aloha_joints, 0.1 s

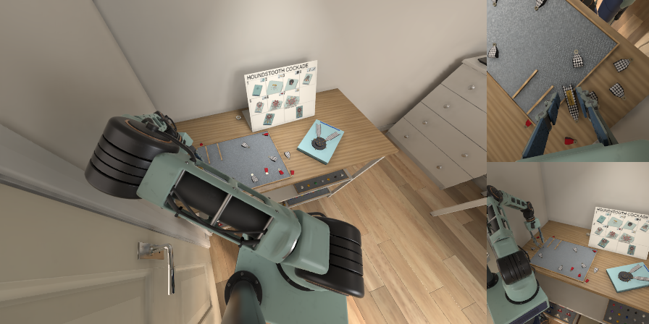R joints -86 61 -38 82 26 57 137, 321 445 65, 8 -24 -97, -100 3 -9, 40. Torso joints 430. Base. Camera -14 150 730, 50 11 -86, 22 -98 0
[-1.496, 1.069, -0.655, 1.432, 0.458, 0.996, 2.396, 0.29, 0.430, 0.000, 0.000, 0.000]

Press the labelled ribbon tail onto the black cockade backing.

[-1.486, 1.081, -0.646, 1.425, 0.465, 0.986, 2.392, 0.29, 0.430, 0.000, 0.000, 0.000]
